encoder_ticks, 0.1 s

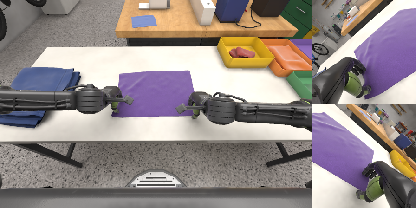R joints 70 54 -92 136 26 -83 88, 401 -160 23, 8 0 -100, 100 0 8, 50, tips 15 14 124, 21 79 126, 4 80 126, -13 80 121, -27 82 110. L joints 85 53 -106 131 32 -74 91, 427 167 25, 6 0 -100, -100 1 -6, 45, tips 15 -17 124, 21 -77 125, 4 -77 125, -13 -77 122, -28 -79 110. Torso joints 352. Base. Head 0 55. Camera 94 0 510, 57 0 -82, 0 -100 0
2841,2657,996,3600,2349,1103,3053,50,15,14,124,21,79,126,4,80,126,-13,80,121,-27,82,110,3015,2649,838,3541,2417,1208,3088,45,15,-17,124,21,-77,125,4,-77,125,-13,-77,122,-28,-79,110,352,0,0,2048,2047,2675

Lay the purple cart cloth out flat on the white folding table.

2852,2657,1006,3600,2368,1100,3046,50,15,14,124,21,79,126,4,80,126,-13,80,121,-27,82,110,3016,2648,839,3537,2430,1211,3082,45,15,-17,124,21,-77,125,4,-77,125,-13,-77,122,-28,-80,110,352,0,0,2048,2047,2675
